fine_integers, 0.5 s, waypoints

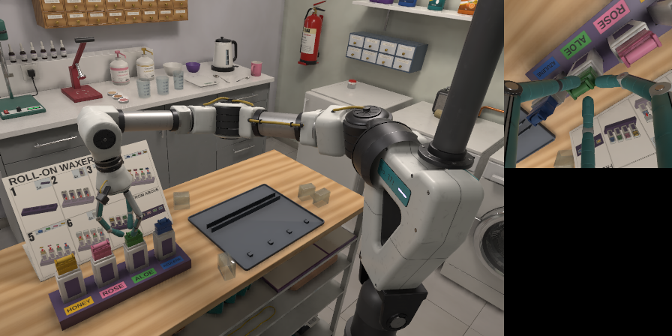R 596 -270 171, -9 -6 -99, 82 -58 -4, 22, tips 0 -17 200, 15 8 199, -15 9 199. Base. Camera 395 517 811, -13 -86 -49, -99 11 6
59635,-26958,17128,27738,14413,-1630,2175,0,-1735,19955,1463,844,19924,-1519,885,19937,0,0,0

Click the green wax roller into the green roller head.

59399,-26793,17180,27006,16110,-142,2218,0,-1737,19947,1498,869,19933,-1460,817,19854,-6,-22,4
